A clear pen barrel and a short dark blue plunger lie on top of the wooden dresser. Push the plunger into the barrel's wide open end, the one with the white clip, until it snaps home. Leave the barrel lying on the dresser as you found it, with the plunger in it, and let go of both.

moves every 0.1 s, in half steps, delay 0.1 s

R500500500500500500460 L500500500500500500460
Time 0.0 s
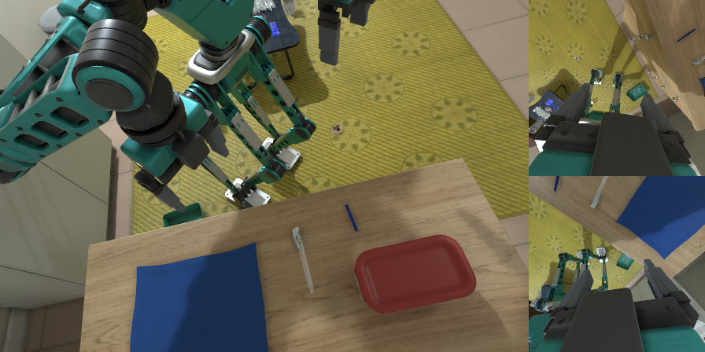C562 R459601305500600500444500417094e392578310 L518599365500600500444500417094e545569428

R516508500498506498460 L495508493490496503460e509500511
R543522497494516497460 L490522485475490505460e521502529
R565532498493522495460 L488530480469488506460
R577536495493524495460e558518483 L487532478467488508460
R579538495493522495460e562510485 L485530478465486508460
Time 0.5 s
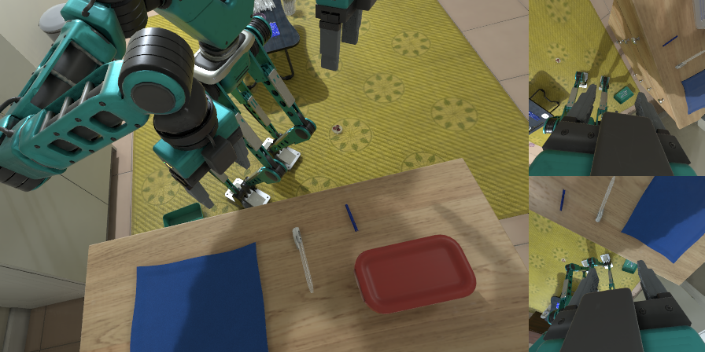C562 R471608304503600495432499427063e402582307 L515605360497598478451479415063e550573434

R581538498493522493465 L487528478465486508460
R581540498493524493500 L487528478465488508465e511558526
R583542496491524495500 L487528478465488508500
R581542496491522495500 L488528478465486508500
R577540495493522493500 L488528478467486506500
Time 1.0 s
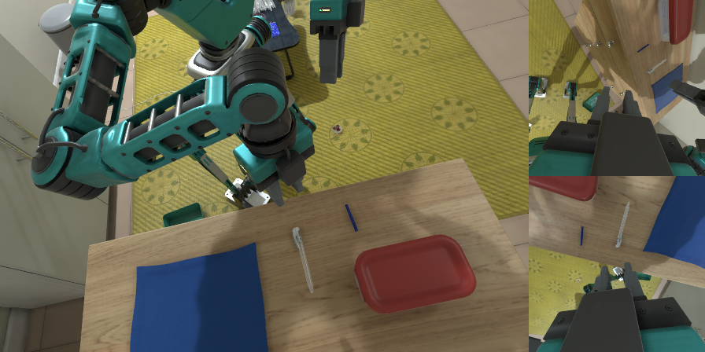C562 R492618303505599488419497442028e418586305 L512612355495586449463451421022e553585441

R575544493493522493500 L487526478467486506500
R573550495491522493500 L488526478465486508500
R569556496491524493500 L490526481465488508500
R561566495493524493500 L490526481465488508500
R545566495493522495500 L488526480465486508500
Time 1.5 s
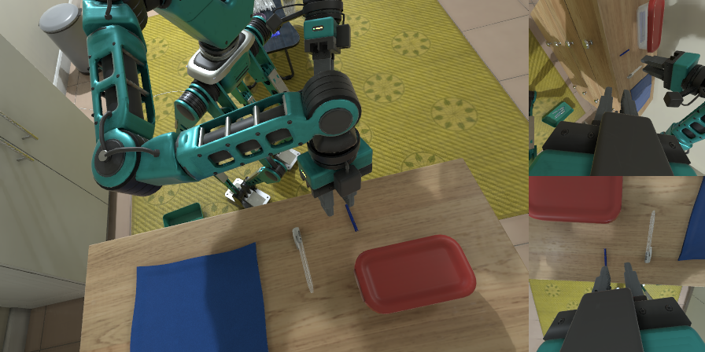C562 R514634302507597478407499464028e438595308 L508620348498562421479423440019e551605449

R529552495493522495500 L488524482465486506500
R514532498493516495500 L488522482465486506500
R506514499 L490524483465486506500e457574525
L493518487475490505500e468552518
Le485524510
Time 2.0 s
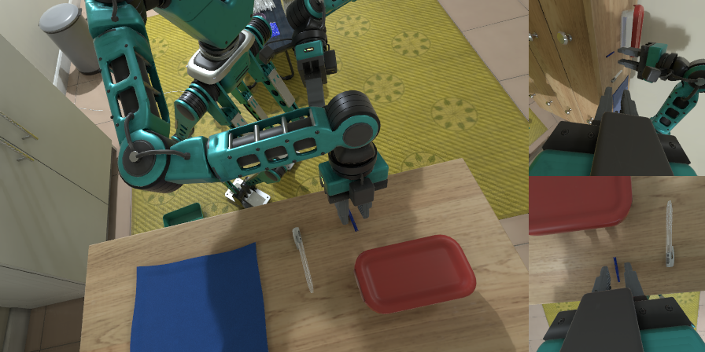C562 R518642301507596473403500475028e442598310 L505627344506536407490407464019e542624455

L500500498496500500500
hold
hold
R500502498500500500491
R502510496500502500500
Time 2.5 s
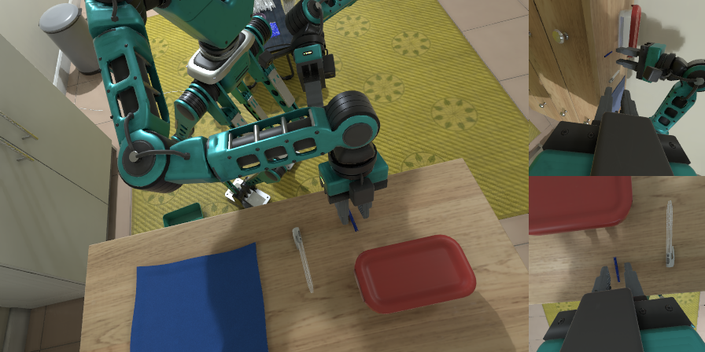C562 R518642301507596473403500475028e441598310 L505627344506534406490407466019e541625456

R505520493
R507526493
R505526495
R502522498500502498500
R500518500
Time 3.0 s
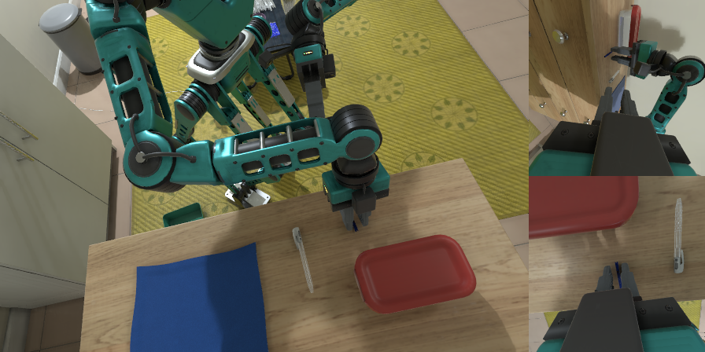C562 R519648300507596473403500476019e442600311 L505627344506534406490407465019e541625456

R498510500500500500500
hold
hold
R500500500500500500481
hold
hold
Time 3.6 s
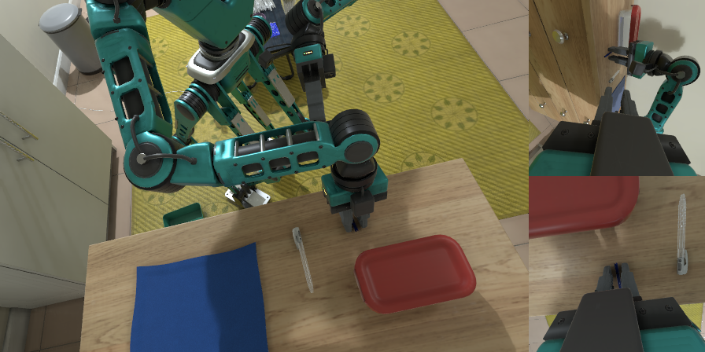C562 R519650299507596473403500476010e442601311 L505627344506534406490407466019e541625456

hold
hold
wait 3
R498480504500502500500 L503498492494496501500
R493460507 L504496484488494503500
R489450507500504500500 L505498476486494502500
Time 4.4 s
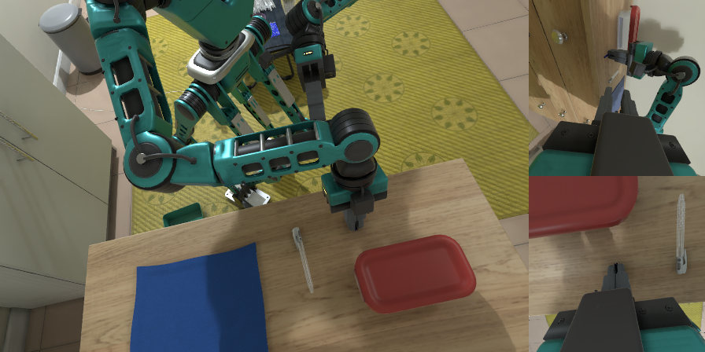C562 R519646300507596473403501477005e441599311 L506626342507531405491405468019e539627456

R487446505 L508498471483494504500
R488440503500504500500 L506498466483494504500
R488438501500506500500 L507498463486494502500e472518481
R488438503 L509496459486494502500e472516479
R487442507500504502500 L509494459483494504500e466520478
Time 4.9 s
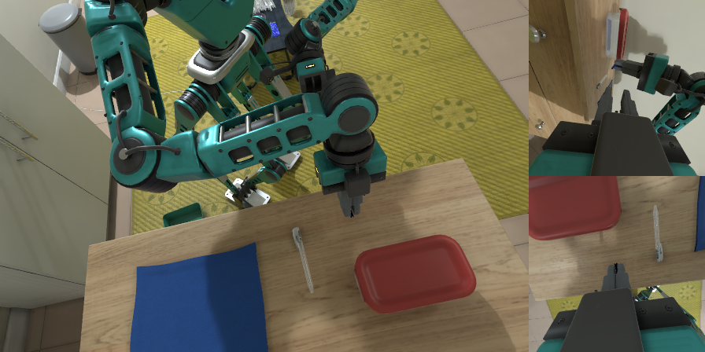C562 R515630301506596473402501481005e440593309 L507625333512517402496402482019e530633451

R488462519e499472494 L509494459483494504500
R491484525e493472493 L509496459484494502500
R496496516 L507496463484494502500
R499500506502500500500 L506498470485494504500e444524483
L504500484e461518491
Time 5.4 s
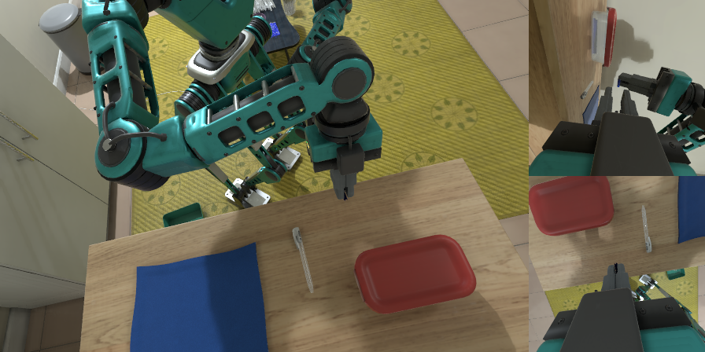C562 R513623305505596472402500482005e440588308 L510624322517502401499400498019e518639445

Le486506498
hold
hold
hold
L504500484500500500494
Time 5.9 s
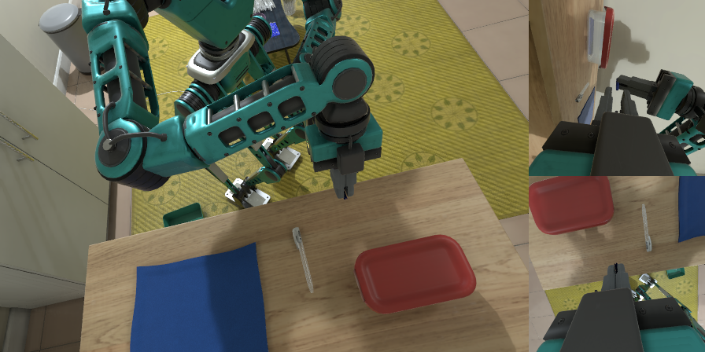C562 R513623305505596473402500482005e440588308 L510624321518500402500400500019e516640445

L506500470
L505498472
L504498480
L503500488
hold
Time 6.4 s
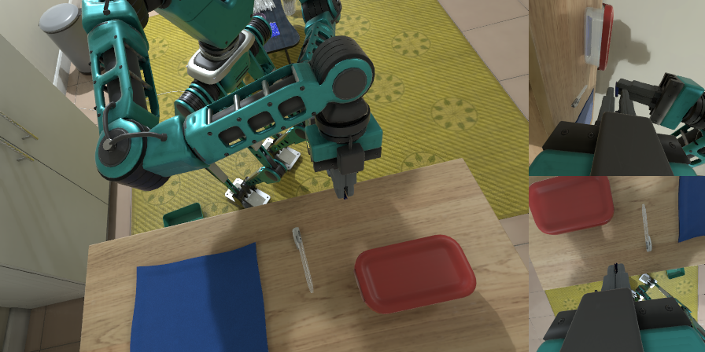C562 R513623305505596473402500482005e440588308 L511624314518500402500400500013e515638440

hold
L500498502500500500487
hold
L500500500
hold
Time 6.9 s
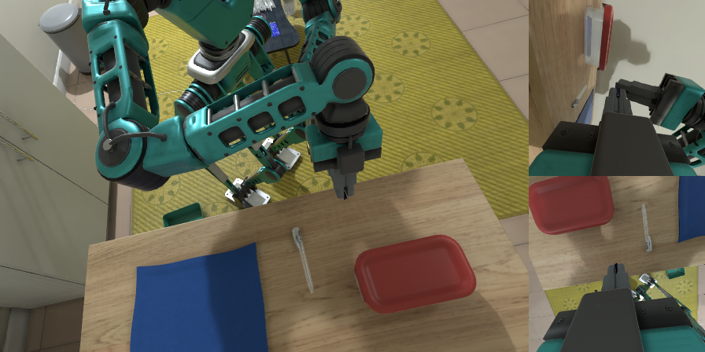C562 R513623305505596473402500482005e440588308 L511624315518500402500400500004e515638440

hold
hold
R500500500500500500515
R500500500500500500514
hold
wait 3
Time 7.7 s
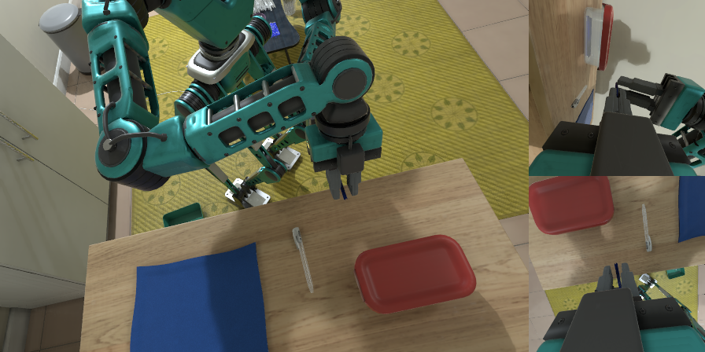C562 R513623305505596473402500482019e440588308 L511624315518500402500400500004e515638440

R501494492498500500513
R500484480496500500500
R488484468494500499500
R464496463492500497500
R446514463492500497500
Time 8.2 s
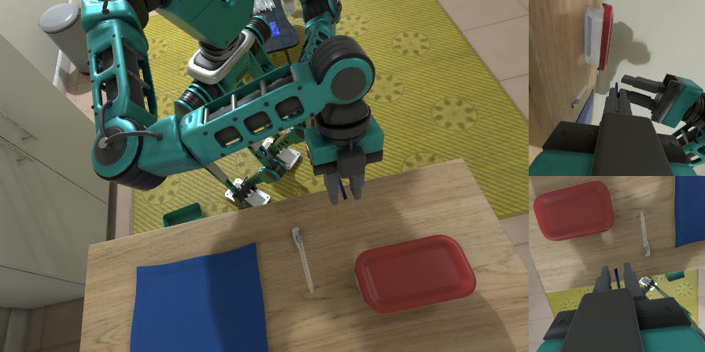C562 R511621300506595470402500482032e435587306 L511624315518500402500400500004e515638440

R438530464494500499500
R441546469494500499500 L500500500
R451562474494500499500
R466566482494500499500
R477556489494500499500
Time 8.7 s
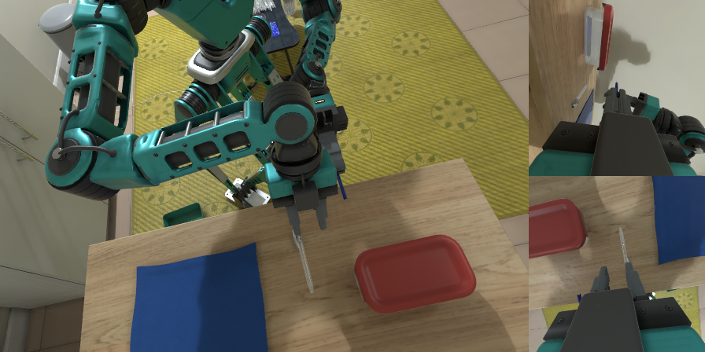C562 R497631292507593464402500482032e420589305 L511624315518500402500400500004e515638440

R487542494492500499500
R492530497492500499500
R494520497
hold
hold
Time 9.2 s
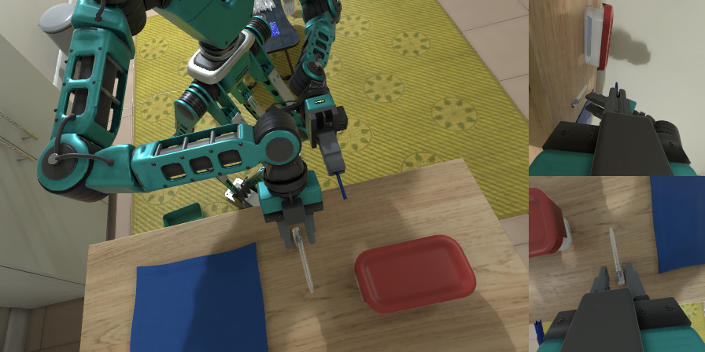C562 R493642290508591459402500482032e415592306 L511624315518500402500400500004e515638440

hold
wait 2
R506510485498500500491
R510518471
R508524471
R505524478
